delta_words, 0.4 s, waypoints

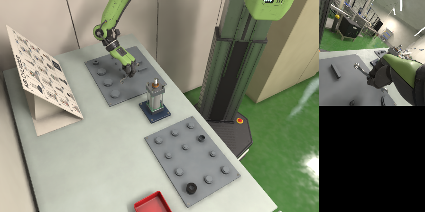R -111 825 878, 12 98 -14, 80 -18 -57, 0, tips 16 41 124, 23 51 126, 7 52 125, -10 42 58. Base. Camera 881, 2 77 64, 100 -3 0

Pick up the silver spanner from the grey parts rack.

R left 2 down 26 tipright 1t501507498i499496498m499498499r500499500 B500500500
